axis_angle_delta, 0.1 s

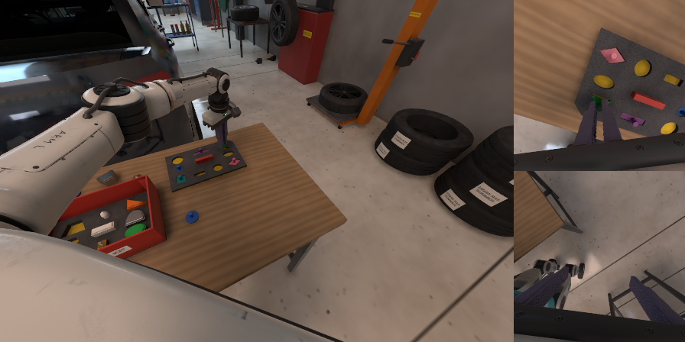R 337 -380 333, 0 0 -100, 0 -100 0, 128. L 648 331 42, 5 12 -99, -96 30 -1, 11. Base. Head 17 49. Camera 144 23 521, 62 19 -76, 30 -96 0

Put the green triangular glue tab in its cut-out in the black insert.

left position: 0.0 0.0 -0.6; rotation: 0.57 0.00 0.82 0.2; gripper: 0.0
base: 0.0 0.0 0.0
head: -0.1 0.0
